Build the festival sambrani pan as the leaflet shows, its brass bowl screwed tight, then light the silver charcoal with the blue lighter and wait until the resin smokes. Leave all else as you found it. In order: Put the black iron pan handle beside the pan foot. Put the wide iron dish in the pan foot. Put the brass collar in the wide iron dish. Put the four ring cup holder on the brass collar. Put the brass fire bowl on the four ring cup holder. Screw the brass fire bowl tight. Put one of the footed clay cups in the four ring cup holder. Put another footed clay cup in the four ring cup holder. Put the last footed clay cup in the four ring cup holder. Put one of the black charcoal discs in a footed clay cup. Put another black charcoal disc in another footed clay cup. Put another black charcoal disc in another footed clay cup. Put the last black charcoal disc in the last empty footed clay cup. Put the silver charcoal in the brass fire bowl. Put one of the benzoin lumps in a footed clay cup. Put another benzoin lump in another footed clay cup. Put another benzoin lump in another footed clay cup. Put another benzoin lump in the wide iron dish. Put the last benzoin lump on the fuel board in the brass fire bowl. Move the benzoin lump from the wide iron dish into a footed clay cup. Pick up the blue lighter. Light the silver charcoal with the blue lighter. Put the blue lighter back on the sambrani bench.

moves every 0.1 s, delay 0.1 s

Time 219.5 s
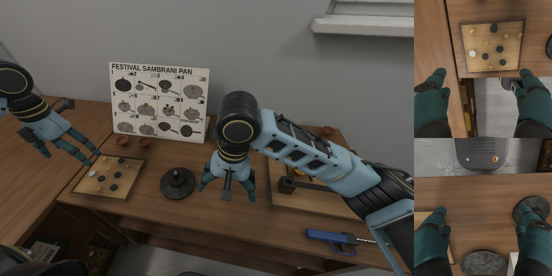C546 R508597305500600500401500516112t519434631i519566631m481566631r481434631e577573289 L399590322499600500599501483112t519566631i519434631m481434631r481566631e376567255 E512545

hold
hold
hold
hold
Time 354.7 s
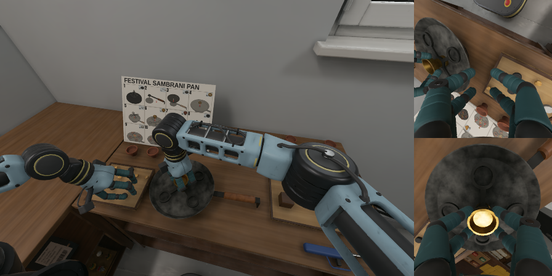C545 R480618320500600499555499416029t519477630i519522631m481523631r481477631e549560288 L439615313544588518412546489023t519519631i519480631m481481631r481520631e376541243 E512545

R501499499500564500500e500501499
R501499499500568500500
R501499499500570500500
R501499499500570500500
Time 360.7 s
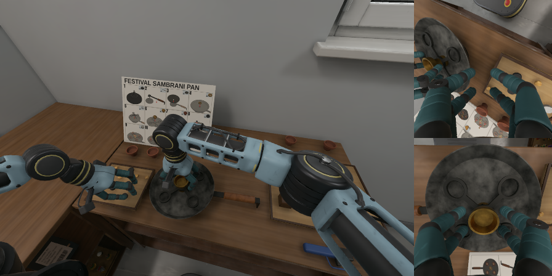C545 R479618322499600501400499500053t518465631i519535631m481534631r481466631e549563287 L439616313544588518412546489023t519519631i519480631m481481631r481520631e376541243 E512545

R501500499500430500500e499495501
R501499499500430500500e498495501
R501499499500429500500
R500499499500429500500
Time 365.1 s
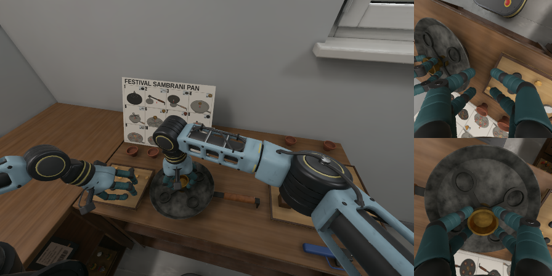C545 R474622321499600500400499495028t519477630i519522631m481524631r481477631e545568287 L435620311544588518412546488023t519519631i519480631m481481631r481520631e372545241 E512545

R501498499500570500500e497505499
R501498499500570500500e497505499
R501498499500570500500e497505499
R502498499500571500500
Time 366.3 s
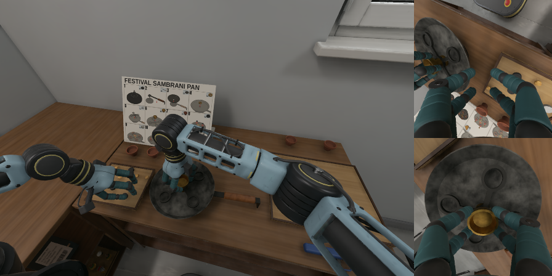C545 R481618322501600500577499563028t519477630i519522631m481523631r481476631e547570285 L439616313544588518412546489023t519519631i519480631m481481631r481520631e376542243 E512545

R502499498500569500500
R501499498500558500500
R501499498500544500500e497503498
R501498498500526500500
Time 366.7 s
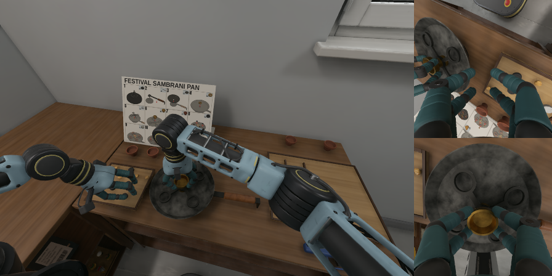C545 R481618321501600499600499505028t519477630i519522631m481523631r481476631e546573284 L439616312544588518412546489023t519519631i519480631m481481631r481520631e376542243 E512545

hold
hold
hold
hold
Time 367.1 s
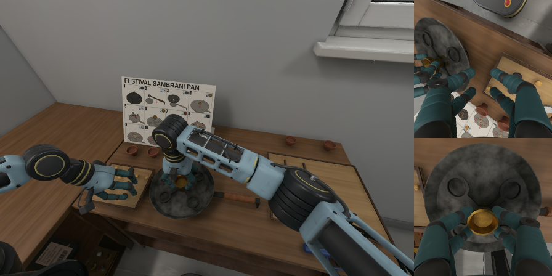C545 R480619321501600499599499489028t519477630i519522631m481523631r481476631e546574284 L439616312544588518412546489023t519519631i519480631m481481631r481520631e376542243 E512545

Rt499512497i501482494m501480493r501519494
Rt500504499i500493498m500492498r500507498
Rt500499500i500501500m500501500r500499500
Rt500497500i500503500m500503500r500497500
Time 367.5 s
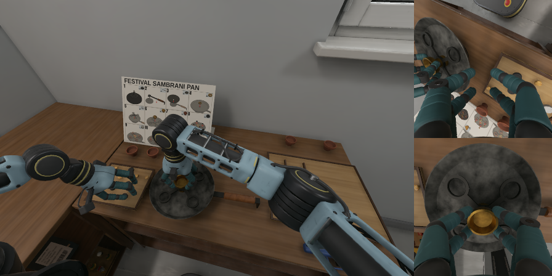C545 R480618321501600499599499489030t519476630i519522631m481524631r481475631e546573284 L439616312544588518412546489023t519519631i519480631m481481631r481520631e376542243 E512545

R501499499t500496500i500505500m500505500r500496500
Rt499490500i500512500m500510500r500491500
Ri500512500r500491500
Rt499495500i500508500m500506500r500494500
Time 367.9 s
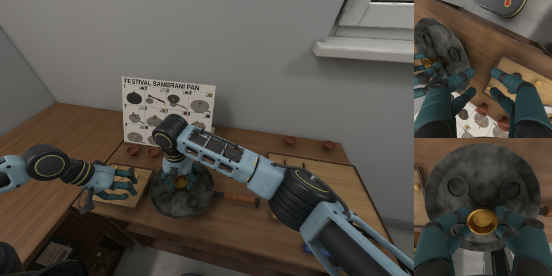C545 R480618321501600499599499489049t519467631i519532631m481532631r481468631e546573284 L439616313544588518412546489023t519519631i519480631m481481631r481520631e376542243 E512545

Ri500502500m500502500r500498500
hold
hold
R501499498501491500500
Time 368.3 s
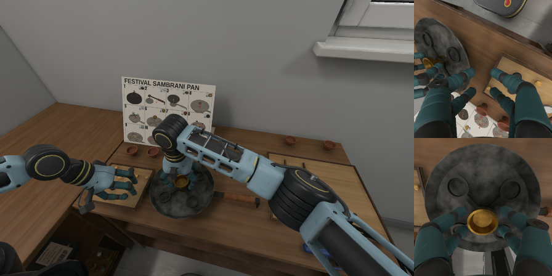C545 R480618321501600499599499489052t518466631i519535631m481534631r481466631e546573284 L439616313544588518412546489023t519519631i519480631m481481631r481520631e376542243 E512545

R501499498501478500500
R501499499500460500500
R501499499500446500500
R500499499500436500500
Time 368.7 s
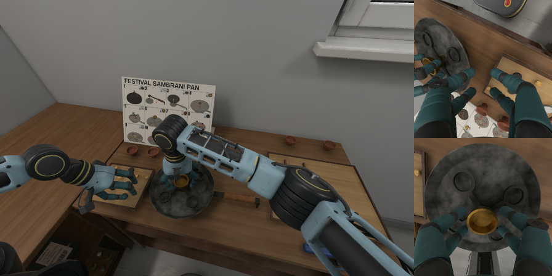C545 R480618321501600499598499518052t518466631i519534631m481534631r481466631e546573284 L439616313544588518412546489023t519519631i519480631m481481631r481520631e376542243 E512545

R500499499500432500500e502490504
R500499499500431500500e502489504
R501499499500430500500e502489503
R501499499500430500500e502491502
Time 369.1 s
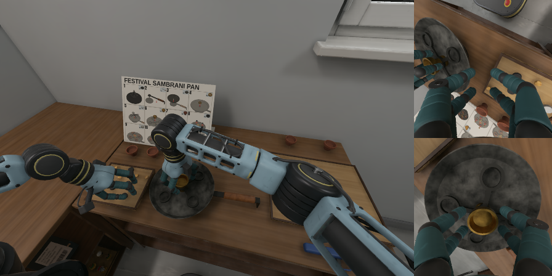C545 R480618322501600500559499581052t518466631i519534631m481534631r481466631e547570286 L439615313544588518412546489023t519519631i519480631m481481631r481520631e376542243 E512545

R501499499500430500500e502492502
R501499499499430500500e501493502
R501499499499430500500e501492502
R501499499499430500500
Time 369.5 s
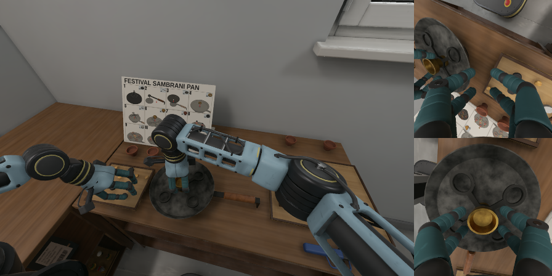C545 R480618322501600501473499596052t518466631i519534631m481534631r481466631e548567287 L439616313544588518412546489023t519519631i519480631m481481631r481520631e376542243 E512545

R501500499500430500500
R501500499500430500500
R501500499500430500500
R501499499500430500500
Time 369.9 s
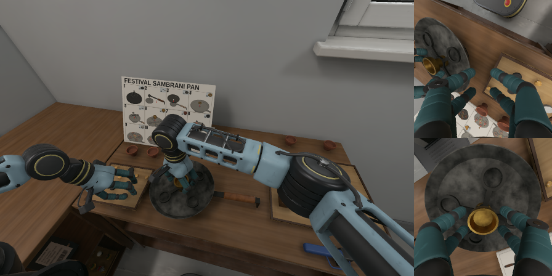C545 R479618322500600501418499557052t518466631i519534631m481534631r481466631e548565287 L439615313544588518412546489023t519519631i519480631m481481631r481520631e376542243 E512545

R501499499500430500500e500492501
R500499499500430500500e499492501
R500499499500429500500e499492501
R501500499500429500500e499494501
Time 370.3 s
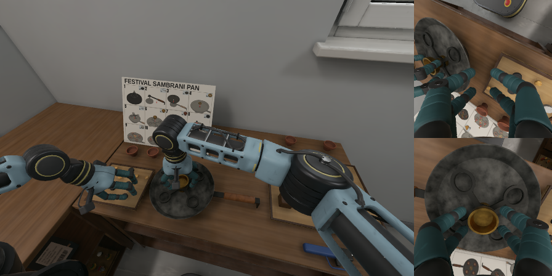C545 R479619321499600500404499471052t518466631i519534631m481534631r481466631e549563287 L439616313544588518412546489023t519519631i519480631m481481631r481520631e376542243 E512545

R501499499500430500500
R501499499500430500500
R501499498500430500500
R501499498500430500500
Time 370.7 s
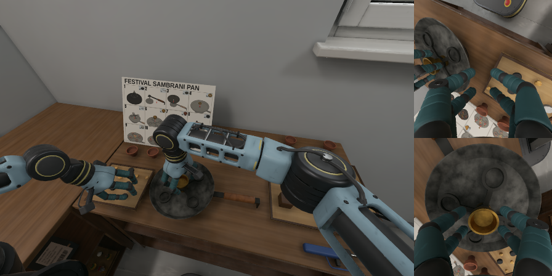C545 R479619321499600500455499411052t518466631i519534631m481534631r481466631e549562288 L439616313544588518412546489023t519519631i519480631m481481631r481520631e376542243 E512545

R501499498500430500500
R501499499500430500500e498494501
R501500499500431500500
R501499499501442500500
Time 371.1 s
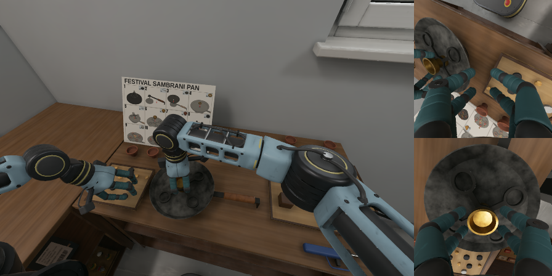C545 R479618320500600499522499403052t518466631i519534631m481534631r481466631e549561288 L439616313544588518412546489023t519519631i519480631m481481631r481520631e376542243 E512545

R501499499501456500500
R501499499500474500500
R501499499500487500500
hold
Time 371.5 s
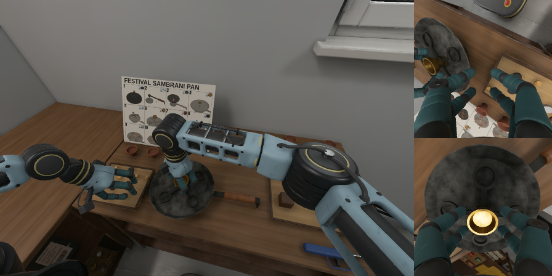C545 R480618320500600499565499424052t518466631i519534631m481534631r481466631e549559288 L439615313544588518412546489023t519519631i519480631m481481631r481520631e376542243 E512545

hold
hold
hold
Rt500505501i500495500m500495500r500505500
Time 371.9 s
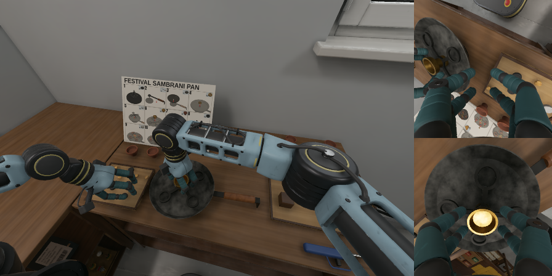C545 R480618320500600499567499425052t518466631i519534631m481534631r481466631e549559288 L439615313544588518412546489023t519519631i519480631m481481631r481520631e376542243 E512545

hold
Rt500505500i500495500m500495500r500505500
Rt500505500i500495500m500495500r500505500
Rt500505500i500495500m500495500r500505500
